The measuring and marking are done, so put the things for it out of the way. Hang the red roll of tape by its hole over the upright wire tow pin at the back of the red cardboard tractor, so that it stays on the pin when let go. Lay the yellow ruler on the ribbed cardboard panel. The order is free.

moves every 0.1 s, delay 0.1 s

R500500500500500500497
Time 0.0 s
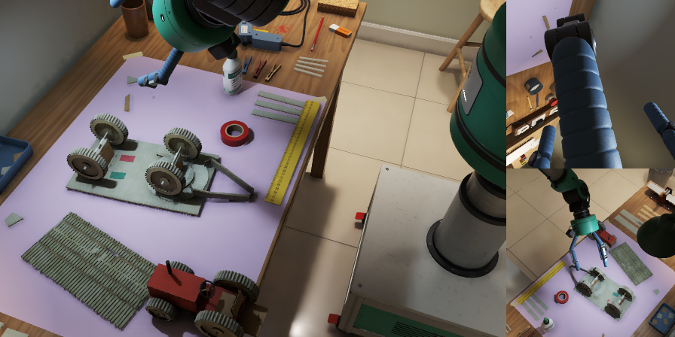C550 R458614414446563555421484440128e575470404

R502502501498501500500
R504505502496502500488
R508510504491504500500
R511515505486505500484
R514518506484506500500
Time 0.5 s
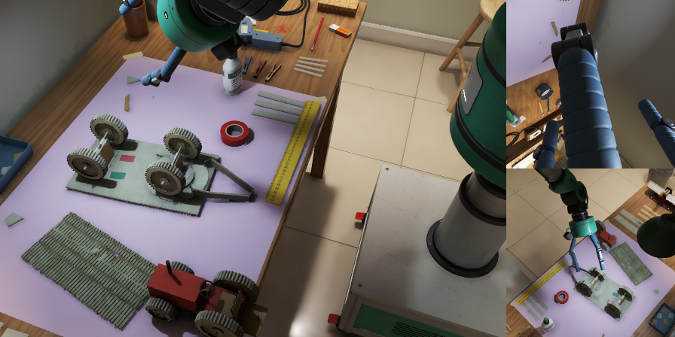C550 R461619415448570550418477447109e576469406

R515519506483507500491
R514520506483507500500
R514519507482507500491
R515520506482507500500
R514519506483507500489
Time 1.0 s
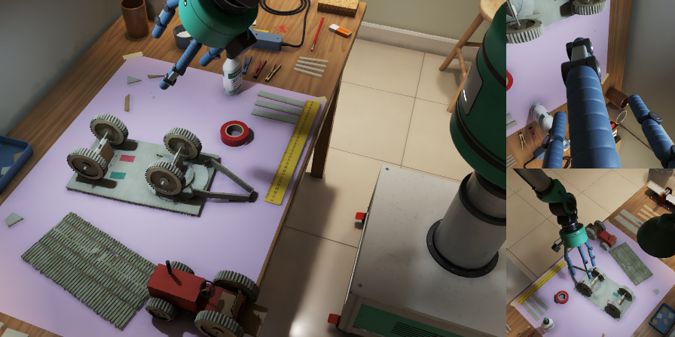C550 R468628418452581534413463466091e579468413

R515520507483508500500
R518523508483508500488
R519524508483509500500
R519524508484509500487
R518524508484509501500
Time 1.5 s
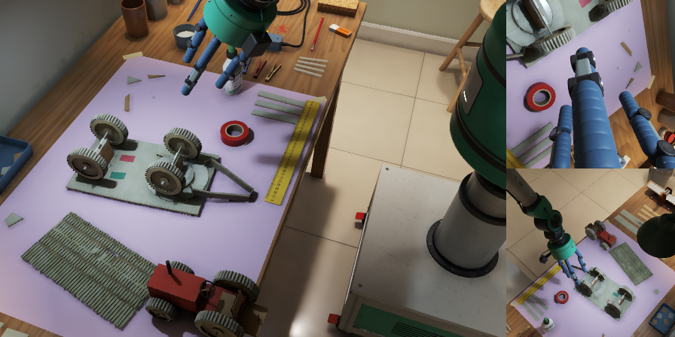C550 R477641422455588513411455495060e581470422

R519525509484509501488
R519524509484509501500
R518525509484509501488
R519525509484509501500
R518524508484509501495
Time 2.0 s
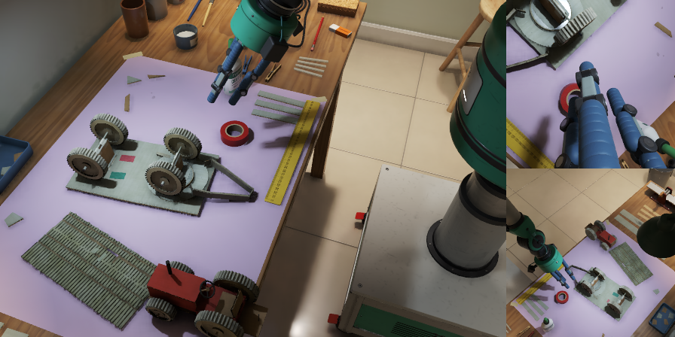C550 R487655426454589495413456524037e588481431

R517524508484509501500
R516524507484509501500
R514525507483509501500
R513525506484508501500
R510521505486507501500
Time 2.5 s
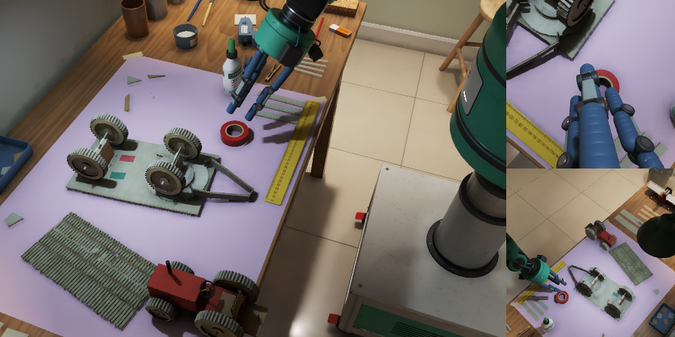C550 R494667430451584478419465547033e589490437

R507514503490505501500
R504508501495503501500
hold
R501500500500500500500
hold
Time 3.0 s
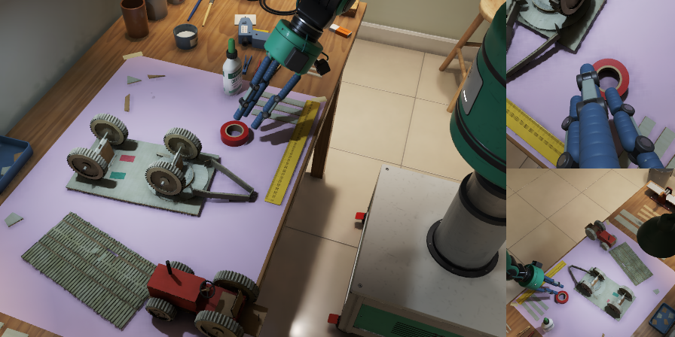C550 R497672431448580471423470556033e587496442

hold
R498504499
R495510498
R493516496
R493518496
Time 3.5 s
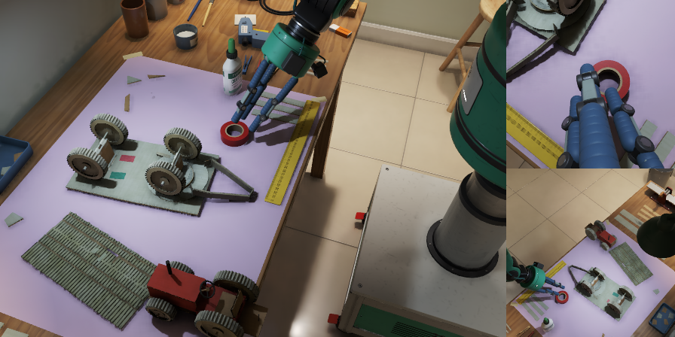C550 R496675430448580471423470556033e585498442

R493517496
R494515497
R495512497
R496511497
R497507498e498507499
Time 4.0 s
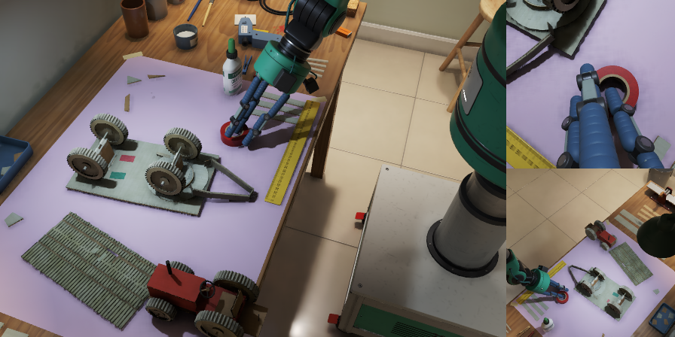C550 R492684428448581471423470556033e579507441

Re501503500
hold
R500499500500500500467
hold
hold
hold
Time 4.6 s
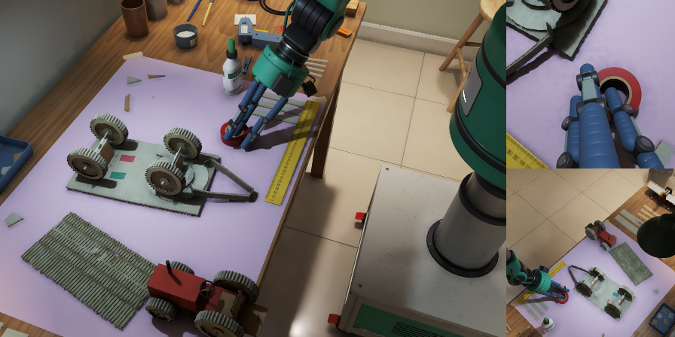C550 R492685428448580471423470556033e579507441

hold
hold
hold
hold
R500492500
R501482498
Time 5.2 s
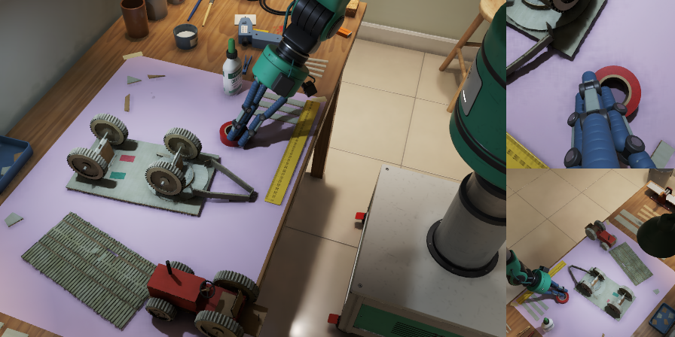C550 R492685428448580471423470556016e579507441

R501470492500499500500
R502465486500498499500
R502467486500497500500
R502476488
R501487493
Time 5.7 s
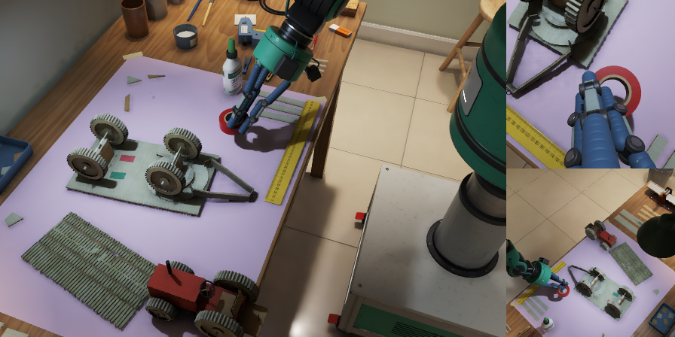C550 R493670424448580471422470554016e585495438

hold
hold
hold
R502498491500498500500
R504497481500497500500
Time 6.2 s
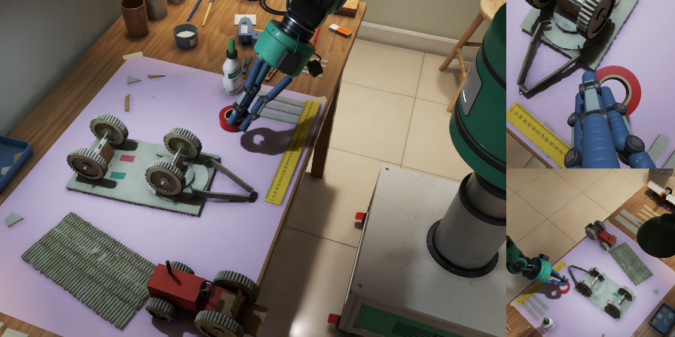C550 R493667422449580470421470554016e586493438

R506495466500495500500
R509494455499493500500
R510493448499492500500
R511493447499491500500
R511493447499491499500
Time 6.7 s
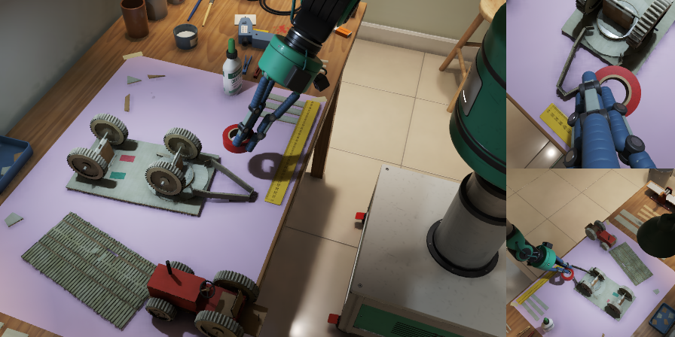C550 R497664400452580465416470545016e589490427

R510494447499492499500
R510493447499492500500
R511494447499492500500
R510493447499492500500
R510493447499492500500
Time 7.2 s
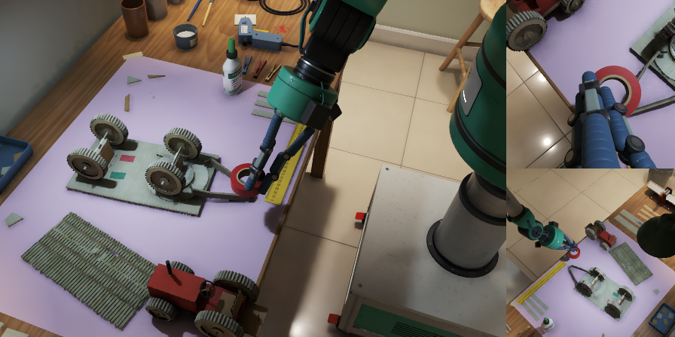C550 R502661372458581459410470533016e590488416

R510493447499491500500
R510494447499491500500
R510494447499492499500
R511494448499492499500
R509498450499492500500
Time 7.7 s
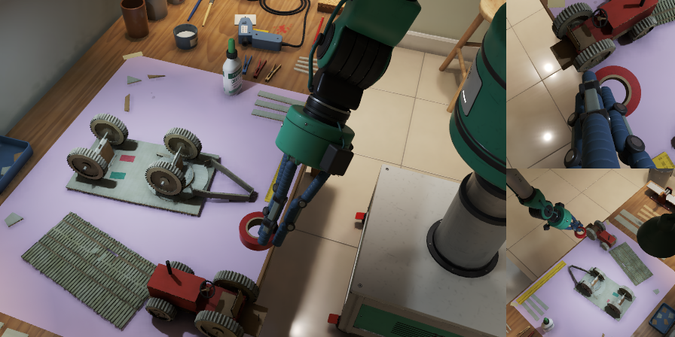C550 R507658344464581453407470520016e589487404

R507503454499492500500
R503513462499494500500
R499521470499496500500
R498522480499497500500
R498516489499498500500
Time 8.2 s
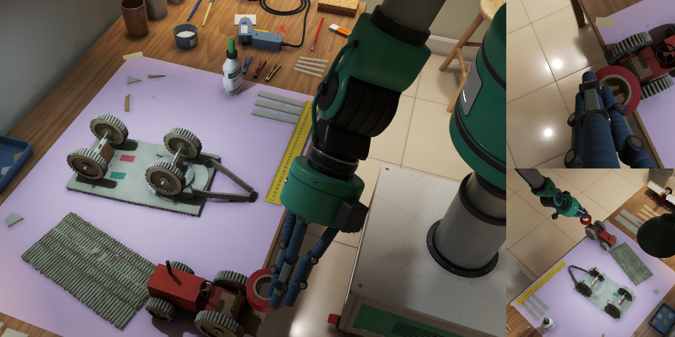C550 R509663324469581450405470510016e585492395

R498509496
R499503499
hold
hold
R499505500
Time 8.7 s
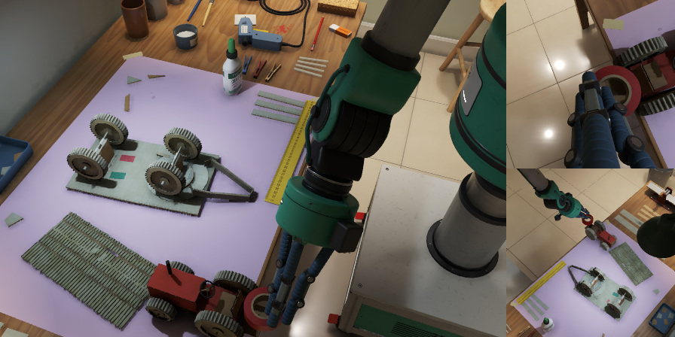C550 R508668321470580449405471509016e582496392

R499510501501500500500
R498515501501500501500
R499515501
R500515501
R499513500
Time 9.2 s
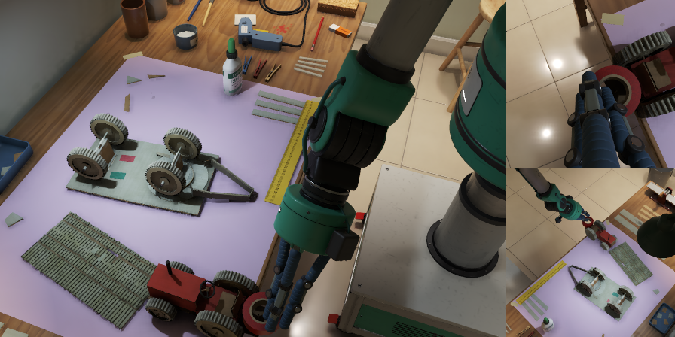C550 R508674321470581449405470508016e580502391

R500510500
R500507500
R500503501
hold
hold
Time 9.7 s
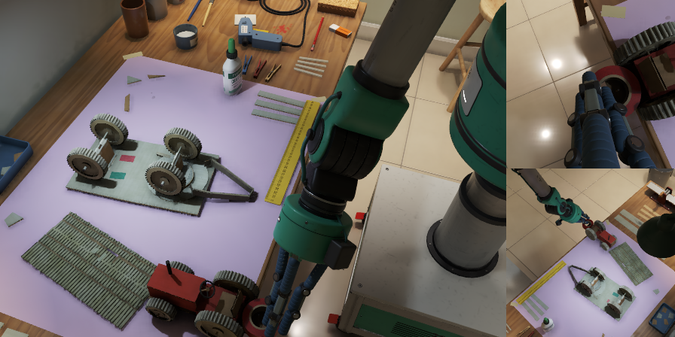C550 R507678322470581449405470508016e579505391

hold
hold
hold
hold
hold
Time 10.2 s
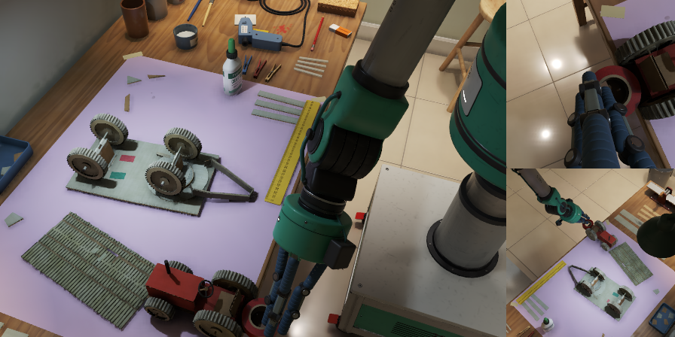C550 R507678322470581449405470508016e579505390

hold
hold
hold
hold
R500498500
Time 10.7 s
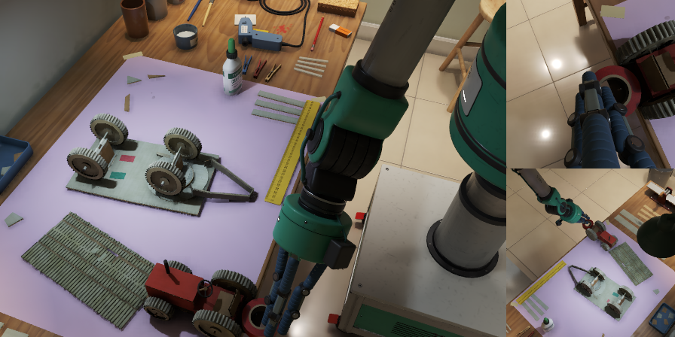C550 R507678322470581449405470508016e579505390

R500497500
R499497500
R497499501
R498501501
R499502501
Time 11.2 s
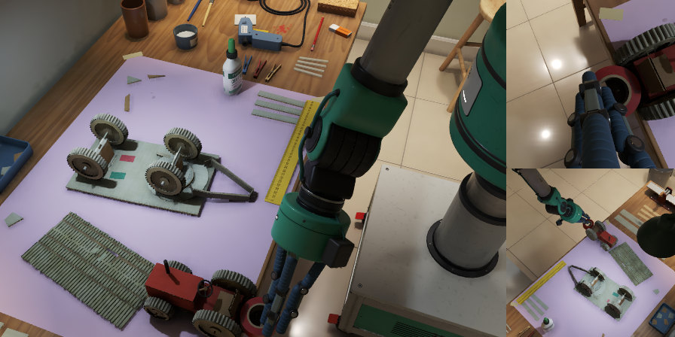C550 R506677322470581449405470508016e579504391

R500502500
hold
hold
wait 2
R500499500500500500515
R501499500500500500505
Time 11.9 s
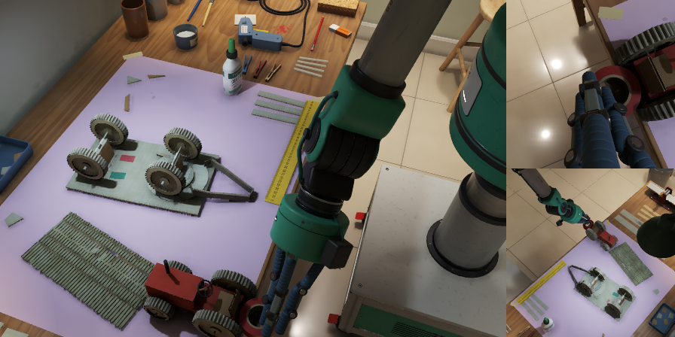C550 R506678322470581449405470508016e579505390

hold
R500500500
hold
hold
hold
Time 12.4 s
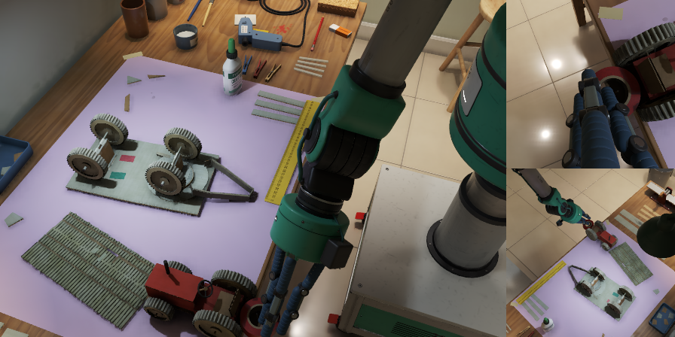C550 R506678322470581449405470508021e579505390

hold
hold
hold
hold
R501495502
R503491504
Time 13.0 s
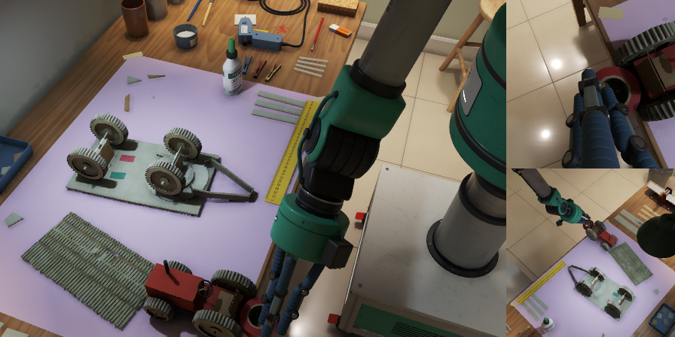C550 R507677322470581449405470508021e579504391

R504486507
R505483509
R508477514
R511474518
R511476519
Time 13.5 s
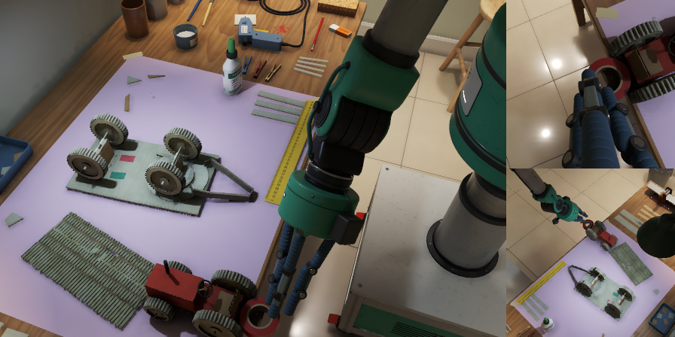C550 R510668327469581449405469509021e583497394

R509481516
R505488509
hold
hold
R500500500
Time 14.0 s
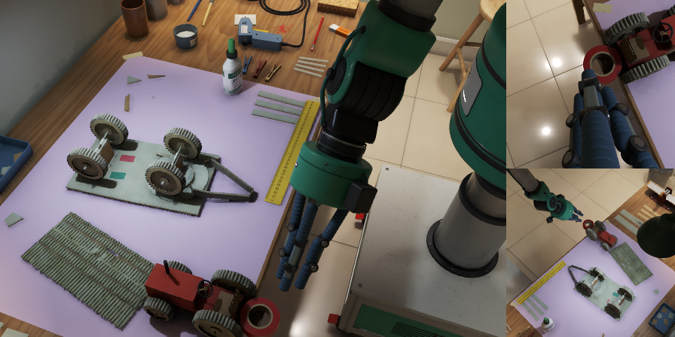C550 R513662333470581449405470508021e588489399

R501500502500500500503
R501500508
R501501518501499500508
R503502533501498499500
R505503544501497499507
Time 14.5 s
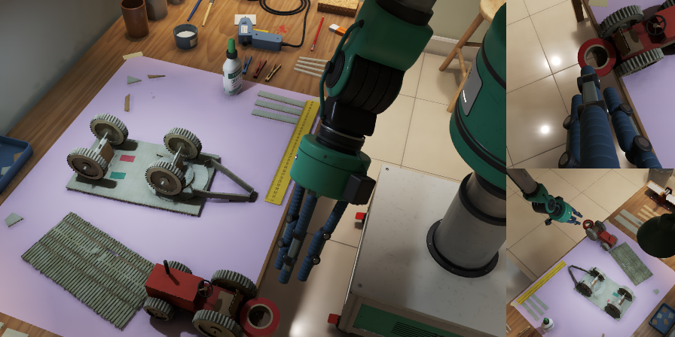C550 R513662338470581450405470507029e587489401

R505503550
R504502551501498500506
R504503552501497499500
R505504552501497499507
R505505551501497499500
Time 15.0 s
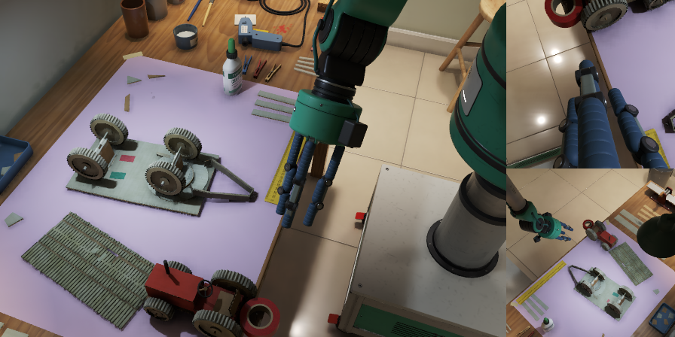C550 R517664368474582448404471502048e583485417

R505503551502497500506
R504503551502498499500
R505504551502498499507
R504505552501497499500
R505505552501497499507
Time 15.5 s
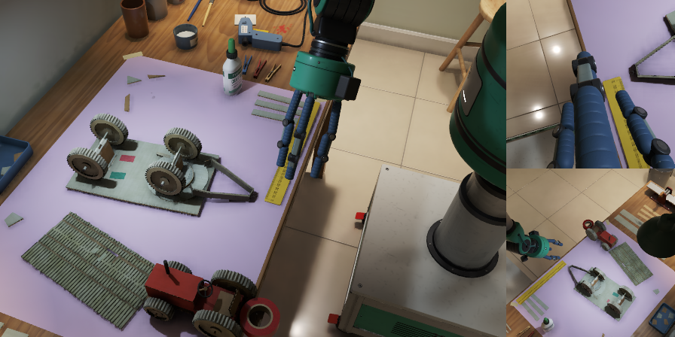C550 R520666395477582448404471496061e578484432

R504505551502498499500
R504508549502498499500
R504511546502497500500
R504515542
R503513532502498499500
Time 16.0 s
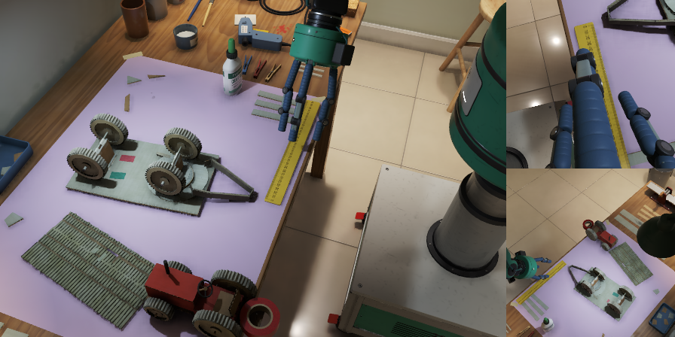C550 R522669418480583448404472492068e574486446

R501510522
R500506510
R500502503
hold
hold
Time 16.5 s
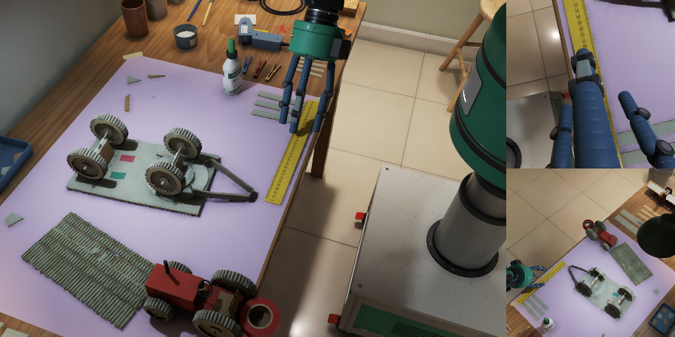C550 R523673425481584449404473490068e571489453

R499506498500500500493
R499514496500500500484
R499520495
R499520495
R499518497
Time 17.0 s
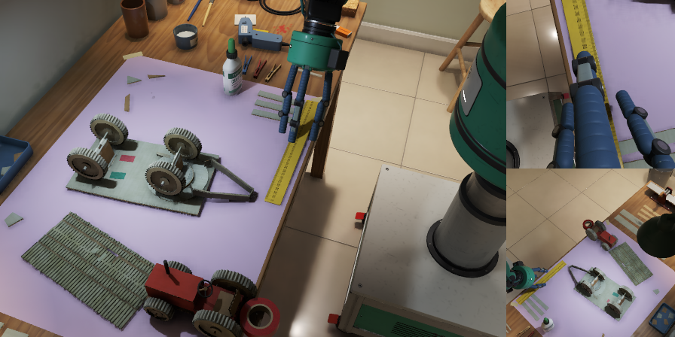C550 R522679424482584449404473490054e568493453

R499514499
R500509500
R500506500
R500503500
hold
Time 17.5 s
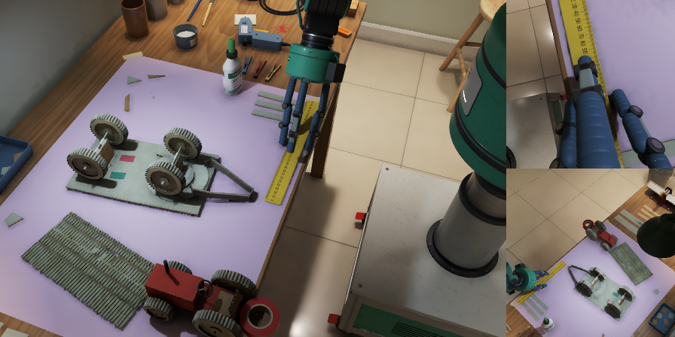C550 R522685423482584449404473490052e564499453

hold
R500502500500500500490
R500502500500500500490
R500502500500501500490
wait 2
R500501500500500500460
R501501499500500500460
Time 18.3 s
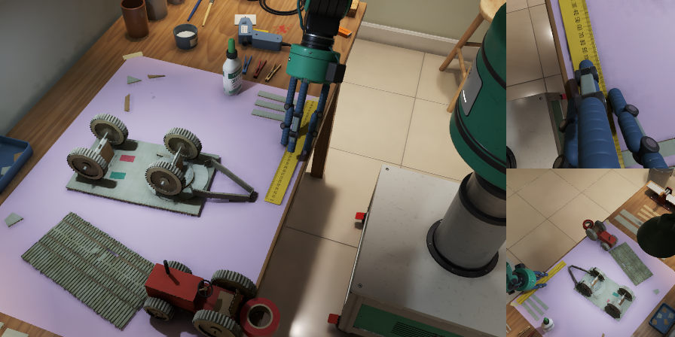C550 R522685423481584449404473491042e564499453

R501501499499500500490
R500501499499500500490
R501500500500500500490
R501500499500500500490
R501500500500500500490
